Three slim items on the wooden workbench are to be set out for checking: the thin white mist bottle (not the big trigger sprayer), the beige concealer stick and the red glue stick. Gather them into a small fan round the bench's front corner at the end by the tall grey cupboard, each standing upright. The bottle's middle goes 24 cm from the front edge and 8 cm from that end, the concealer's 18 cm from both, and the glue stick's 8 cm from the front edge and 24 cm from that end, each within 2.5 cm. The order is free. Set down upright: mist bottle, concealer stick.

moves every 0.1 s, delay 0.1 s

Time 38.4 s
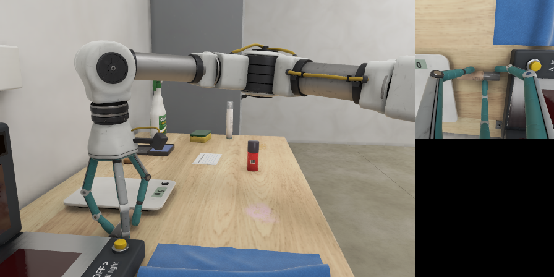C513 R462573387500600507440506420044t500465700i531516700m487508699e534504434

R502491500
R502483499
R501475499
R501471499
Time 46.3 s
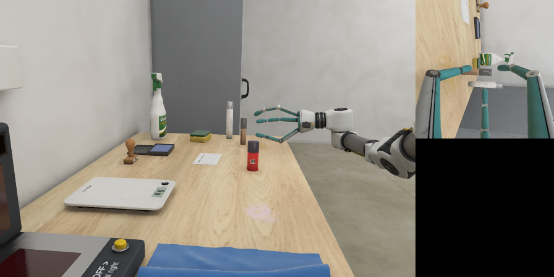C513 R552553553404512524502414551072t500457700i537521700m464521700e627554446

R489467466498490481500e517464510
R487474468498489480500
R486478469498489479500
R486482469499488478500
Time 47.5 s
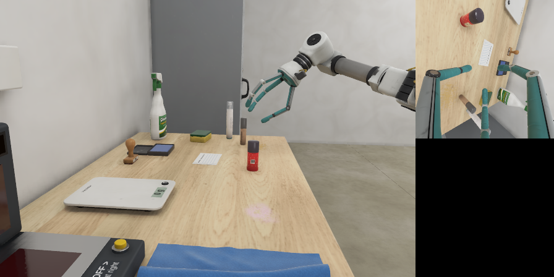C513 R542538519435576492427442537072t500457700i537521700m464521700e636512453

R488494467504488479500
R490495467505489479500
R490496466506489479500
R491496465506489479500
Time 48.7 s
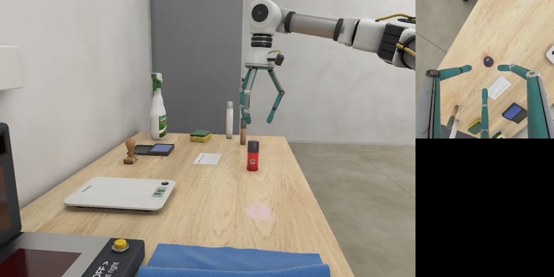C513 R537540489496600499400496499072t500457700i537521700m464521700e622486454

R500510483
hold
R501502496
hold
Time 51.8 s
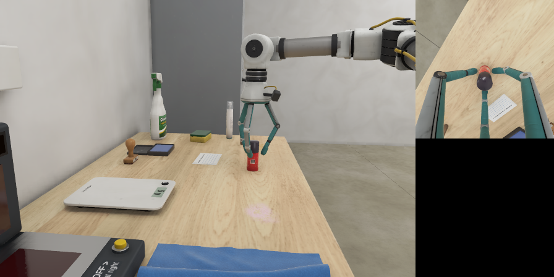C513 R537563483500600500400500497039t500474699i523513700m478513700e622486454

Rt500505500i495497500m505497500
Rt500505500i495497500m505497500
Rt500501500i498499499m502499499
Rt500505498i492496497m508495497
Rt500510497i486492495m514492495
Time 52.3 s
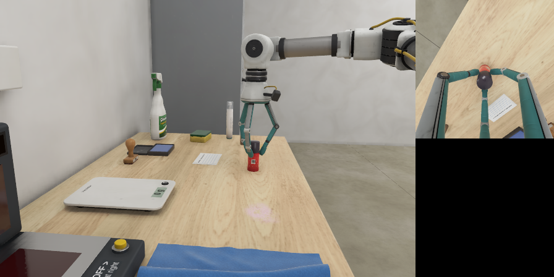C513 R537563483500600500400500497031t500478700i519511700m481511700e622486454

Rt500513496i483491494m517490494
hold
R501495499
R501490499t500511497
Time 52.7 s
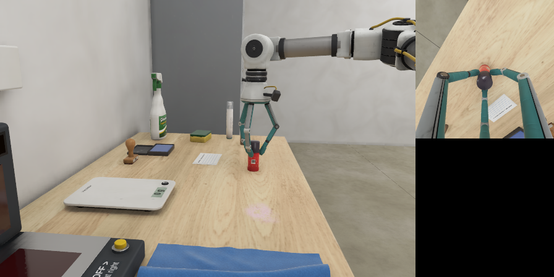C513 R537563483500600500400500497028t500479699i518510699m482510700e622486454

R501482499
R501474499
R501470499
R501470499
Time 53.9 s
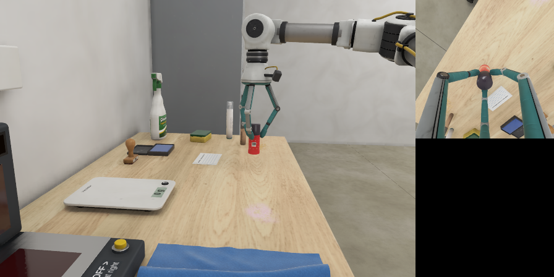C513 R537550484500600500400500497028t500479699i518510699m482510700e622484454

R510499547501510500500
R512500556501515500500e481507506
R515502561501519500500e477510507
R518503562501521500500e476511507
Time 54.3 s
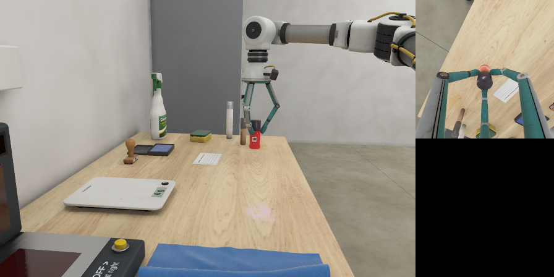C513 R540550500500600500400500509028t500479699i518510699m482510700e619484454

R521504560501521500500
R523505556501521500500
R523506551501520500500
R523507546501518500500i485490495m517491494
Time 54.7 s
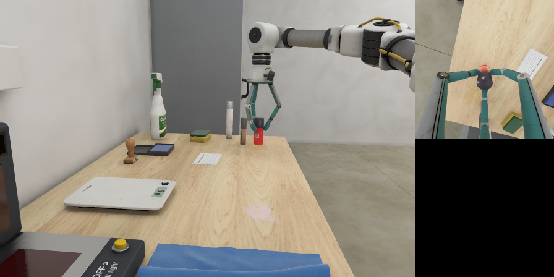C513 R547552520500600499405501533028t500479699i518510699m482510700e612487456

R522507541502516500500
R522507536502514500500
R521508531501512499500
R519511524501509499500i484492494
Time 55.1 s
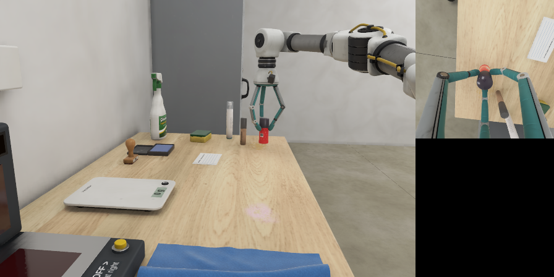C513 R554555535500600500413500549028t500479699i518509699m483511699e604490458

R516513517501506499500
R511514510501503500500
R508514504
R504513499
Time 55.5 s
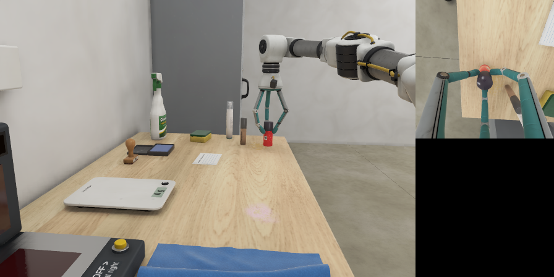C513 R559559541501600500417501555028t500479699i518510699m483510699e597494459

R503510497
hold
R502501496
hold
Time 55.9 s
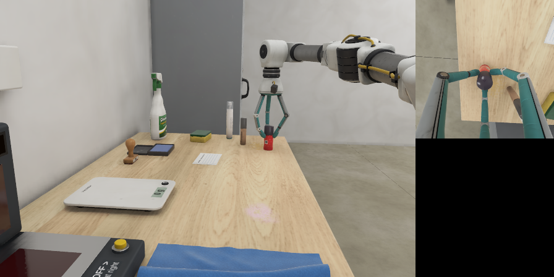C513 R559563542501600500417500555028t500479699i518510699m483510699e598496459

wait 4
R501499495
hold
hold
hold
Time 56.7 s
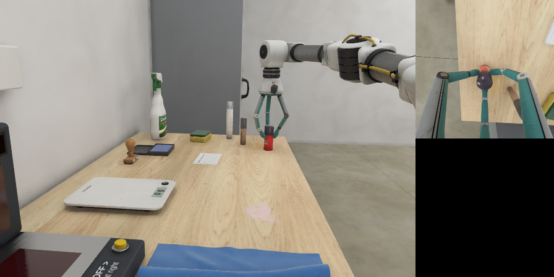C513 R559563541501600500417501555028t500479699i518510699m482510699e599496459

Ri483493495m516490494
hold
hold
Rt500505498i492496497m509495497
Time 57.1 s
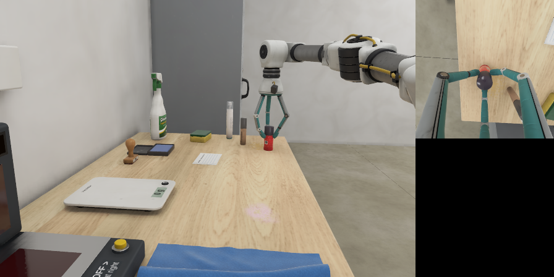C513 R559563541501600500417500555028t500479699i517510699m482510699e599496459

Rt500499500i500499500m501500500
Ri501500500m499501500
Rt500499500i501501500m499501500
Rt500498500i502501500m499501500
Rt500497500i502501500m498501500
Rt500492500i507504500m492504500
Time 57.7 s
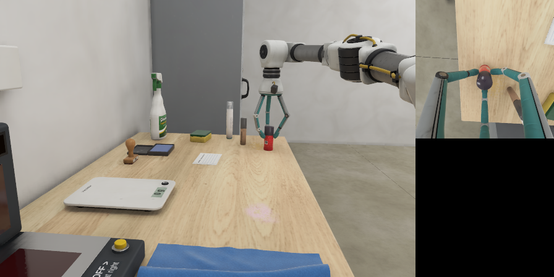C513 R559563541501600500417500555033t500477699i520511700m480511700e599496459

Rt500487501i512507500m488507500
Rt500488501i512507500m488507500
hold
Rt500497500
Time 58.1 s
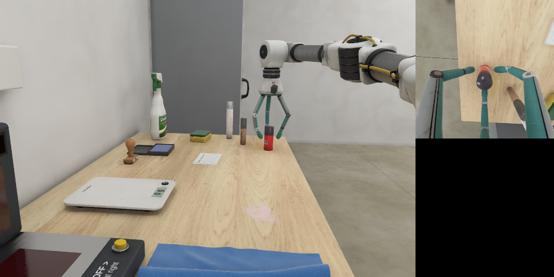C513 R559563541501600500417500555059t500464700i531518700m469518700e599496459

hold
R501495496
R501488496
R501479496
R502470496
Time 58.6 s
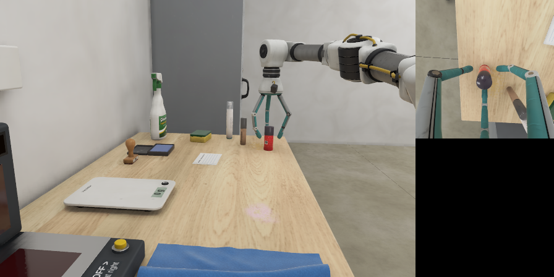C513 R559562541501600500417500555066t500461700i534519700m466520700e599495459

R503462496
R505454496
R510451495
R516453493
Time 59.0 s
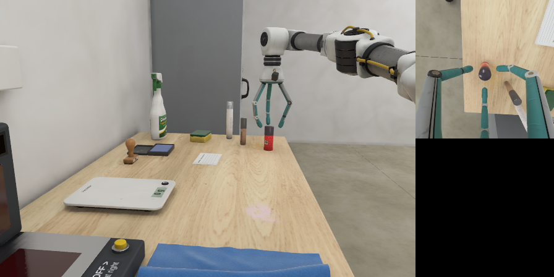C513 R559551541501600500417501555066t500461700i534519700m466520700e595490458

R521459492
R524466491
R523473492
R520480492
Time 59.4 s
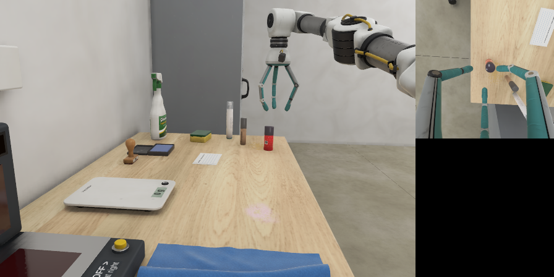C513 R565537541501600500417500555066t500461700i534519700m466520700e594484456

R515487493
hold
hold
R503500494
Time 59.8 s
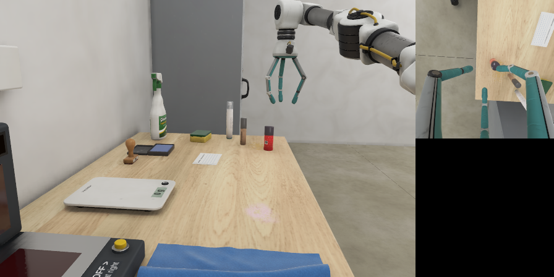C513 R570531540501600500417500555066t500461700i534519700m466520700e596481456

hold
hold
hold
hold
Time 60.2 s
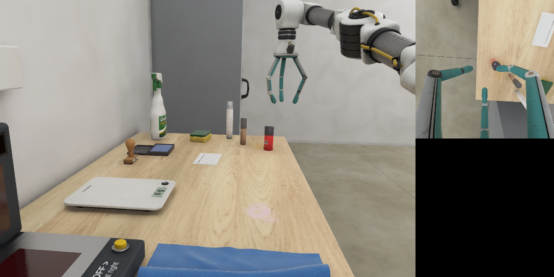C513 R570531540501600500417500555066t500461700i534519700m466520700e597481456

hold
R501500494
hold
hold
hold
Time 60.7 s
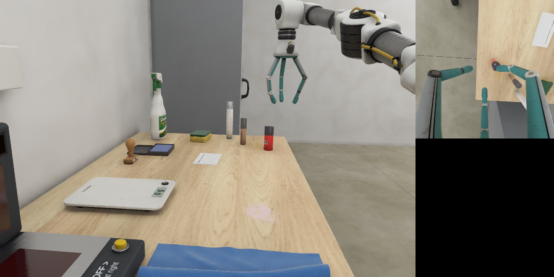C513 R570531540501600500417501555066t500461700i534519700m466520700e598481456

hold
hold
hold
hold
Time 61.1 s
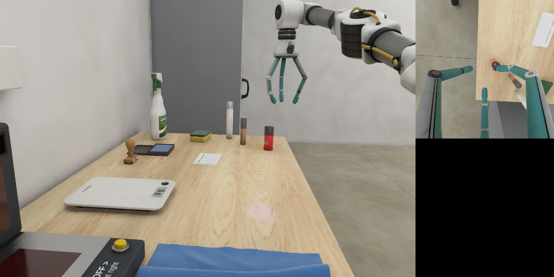C513 R570531540501600500417501555066t500461700i534519700m466520700e598481456

hold
hold
hold
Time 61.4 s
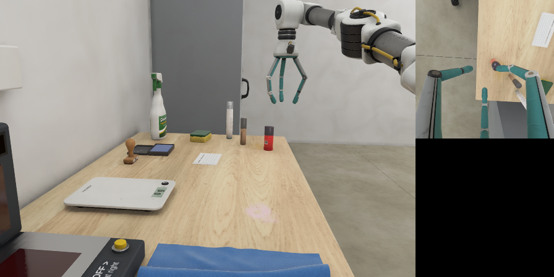C513 R570531540501600500417500555066t500461700i534519700m466520700e598481456

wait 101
R502500494
hold
hold
hold
hold
hold
hold
hold
hold
hold
hold
hold
hold
hold
hold
hold
hold
hold
hold
hold
hold
hold
hold
hold
hold
hold
hold
hold
hold
hold
hold
hold
hold
hold
hold
hold
hold
hold
hold
hold
hold
hold
done
